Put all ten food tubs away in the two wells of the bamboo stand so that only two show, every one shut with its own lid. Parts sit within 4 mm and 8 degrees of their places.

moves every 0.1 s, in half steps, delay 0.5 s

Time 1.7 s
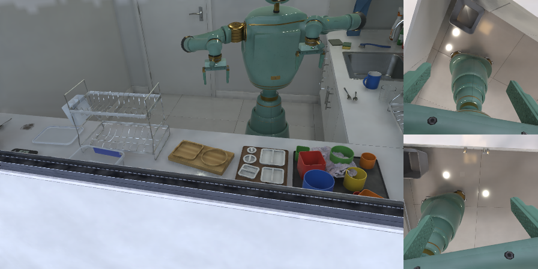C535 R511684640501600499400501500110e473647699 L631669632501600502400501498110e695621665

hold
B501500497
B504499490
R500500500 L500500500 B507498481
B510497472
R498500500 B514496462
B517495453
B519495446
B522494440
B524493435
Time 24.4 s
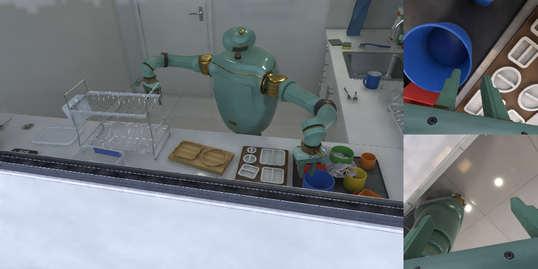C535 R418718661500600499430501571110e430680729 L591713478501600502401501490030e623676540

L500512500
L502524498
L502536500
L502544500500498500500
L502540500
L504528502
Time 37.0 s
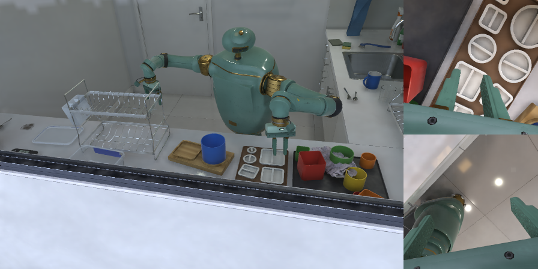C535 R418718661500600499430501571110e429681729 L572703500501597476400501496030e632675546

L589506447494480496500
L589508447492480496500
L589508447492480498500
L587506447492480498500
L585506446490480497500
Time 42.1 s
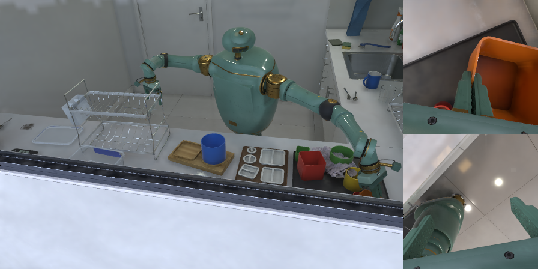C535 R418718660500600499430501571110e429681729 L654725453529590466423500436002e631679545

L500456500
L500464500
L502474500
L500484500
L500490502
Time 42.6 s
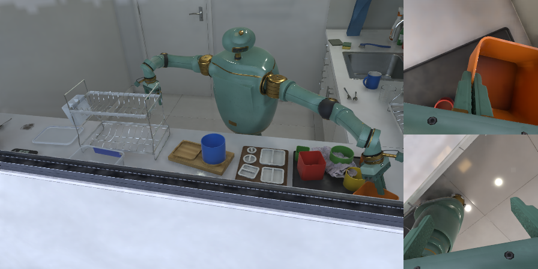C535 R418718660500600499430501571110e429681729 L654713453528590466423500436002e629676544

hold
hold
hold
L483496511500504500500
L463492524500508502500
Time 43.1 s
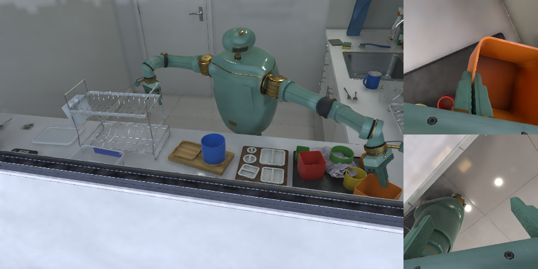C535 R418718660500600499430501571110e429681729 L654705453528590466423500436002e626674542

L444488541500512502500
L427484554500514502500
L421484560500516502500
L419482560502518502500
L419482558502516502500
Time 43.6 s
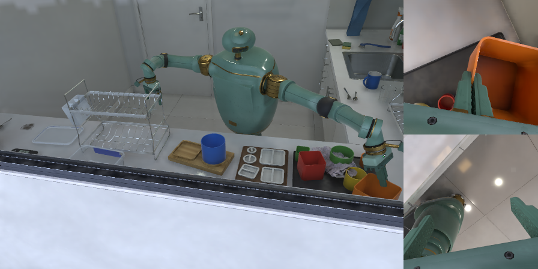C535 R418718660500600499430501571110e429681729 L652704454528590466422501437002e628674543

L417482558502516502500e513506513
L417482556502516502500
L417484554500516500500
L419486556500518500500
L421486556502518502500
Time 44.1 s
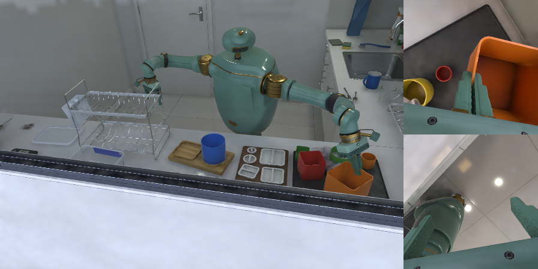C535 R418718661500600499430501571110e429681729 L631700469523589461414500450002e642677555

L419486556502516502500
L419488556502516500500
L419486558500518500500
L419486560500518502500
L421488560502518502500
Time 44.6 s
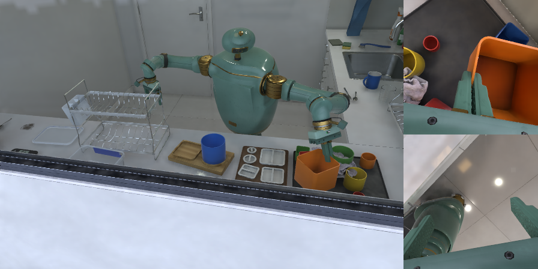C535 R418718660500600499430501571110e429681729 L610697482517589458407500462002e643677556

L421488562502520502500
L423486562500520500500e465490472
Re500494502 L421484562500520500500e460484470
L419484564500520502500e452482467
Re498500500 L419486562500518502500e446476467
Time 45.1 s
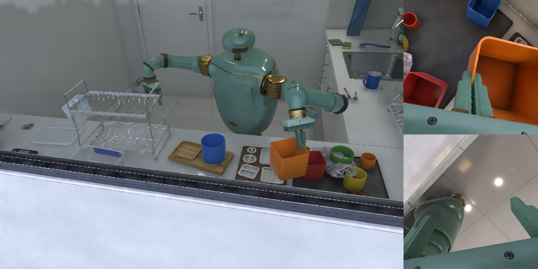C535 R418718661500600499430501571110e429681729 L588693497510589456403500477002e640676552

L417486562502518502500e443464473
Re500504498 L421486562502520500500e445456477
L421488562500520500500e443450481
L417492558500518502500e439444487
L411492551500518502500e432442490
